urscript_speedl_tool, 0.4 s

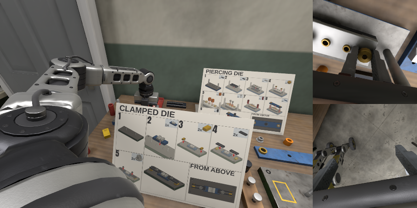R 494 156 -286, 0 100 0, 62 0 -79, 110. L -48 455 551, 0 100 0, 99 1 -16, 25. Base. Head 52 36. Camera 525, 0 58 81, 100 0 0

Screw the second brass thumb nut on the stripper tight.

speedl(in_tool([0.000, 0.000, 0.000, 0.00, 0.00, 0.00]), a=5) # right
rq_move(0) # right
speedl(in_tool([0.000, 0.000, 0.000, 0.01, 0.00, 0.34]), a=5) # left
rq_move(255) # left
set_base([0.000, 0.000, 0.000])
set_head([0.00, 0.00])
